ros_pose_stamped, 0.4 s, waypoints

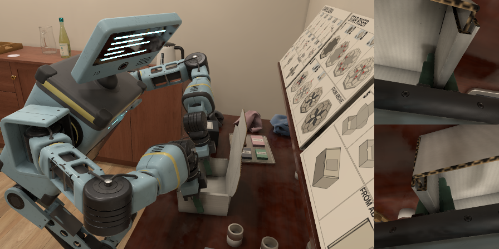R 511 -136 26, 32 4 -95, -11 99 0, 10. L 506 75 27, 30 3 -95, -11 99 0, 10. Base. Camera 609 -874 669, -18 88 -43, 98 22 4
right_pose: {position: {x: 0.5106, y: -0.1360, z: 0.0263}, orientation: {x: -0.054, y: 0.985, z: 0.010, w: 0.165}}
right_gripper: {position: 0.0096}
left_pose: {position: {x: 0.5064, y: 0.0753, z: 0.0268}, orientation: {x: -0.053, y: 0.987, z: 0.007, w: 0.151}}
left_gripper: {position: 0.0097}
base: {forward: 0.0000, left: 0.0000, turn_left: 0.000}

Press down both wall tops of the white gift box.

right_pose: {position: {x: 0.5139, y: -0.1349, z: 0.0261}, orientation: {x: -0.051, y: 0.976, z: 0.011, w: 0.212}}
right_gripper: {position: 0.0089}
left_pose: {position: {x: 0.5085, y: 0.0755, z: 0.0254}, orientation: {x: -0.050, y: 0.976, z: 0.010, w: 0.211}}
left_gripper: {position: 0.0088}
base: {forward: -0.0002, left: 0.0000, turn_left: 0.000}
